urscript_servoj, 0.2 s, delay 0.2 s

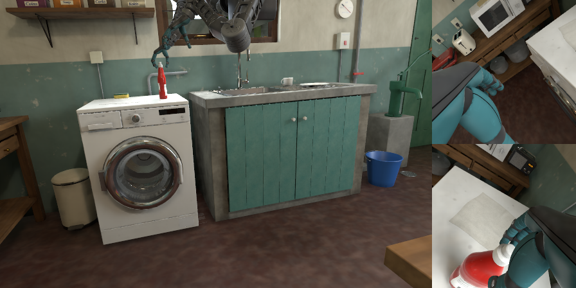R joints -50 127 17 129 34 -48 110, 462 -300 1053, 0 0 -100, 98 -20 0, 48, tips 15 15 124, 21 77 125, 4 79 125, -12 79 122. L joints 29 29 -48 138 14 -110 58, 398 88 1132, 0 0 -100, -100 0 0, 96, tips 15 12 123, 21 -106 124, 4 -106 125, -13 -107 122. Torso joints 513. Base. Camera 563 1443 1023, -23 -93 -28, -97 25 -5
servoj([-0.8698, 2.2192, 0.2981, 2.2455, 0.5926, -0.8304, 1.9259]) # right
rq_move(127) # right
set_thumb([0.015, 0.015, 0.124]) # right
set_index([0.021, 0.077, 0.125]) # right
set_middle([0.004, 0.079, 0.125]) # right
set_ring([-0.012, 0.079, 0.122]) # right
servoj([0.5075, 0.5118, -0.8333, 2.4162, 0.2414, -1.9247, 1.0103]) # left
rq_move(0) # left
set_thumb([0.015, 0.012, 0.123]) # left
set_index([0.021, -0.106, 0.124]) # left
set_middle([0.004, -0.106, 0.125]) # left
set_ring([-0.013, -0.107, 0.122]) # left
set_torso([0.513])
set_base([0.000, 0.000, 0.0000])

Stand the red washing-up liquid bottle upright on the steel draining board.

rq_move(155) # right
set_thumb([0.015, 0.021, 0.124]) # right
set_index([0.021, 0.076, 0.125]) # right
set_middle([0.004, 0.070, 0.125]) # right
set_ring([-0.012, 0.071, 0.122]) # right
